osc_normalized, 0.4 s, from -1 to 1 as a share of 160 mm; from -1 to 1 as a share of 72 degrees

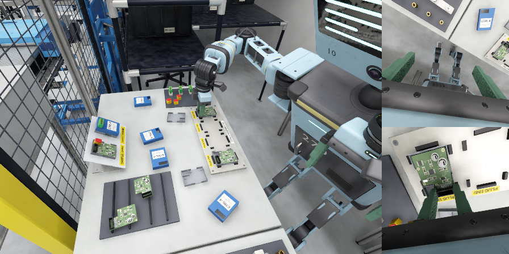R 301 -468 40, 2 -1 -100, 29 96 0, 30. L 354 92 297, 0 0 -100, 0 -100 0, 110. Base. Camera 699 112 624, -37 -61 -70, -87 49 3

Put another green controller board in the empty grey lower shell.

[-0.003, -0.002, -0.018, 0.000, 0.003, 0.000, 0.63, 0.000, 0.000, 0.000, 0.000, 0.000, 0.000, -1.00, 0.000, 0.000, 0.000]
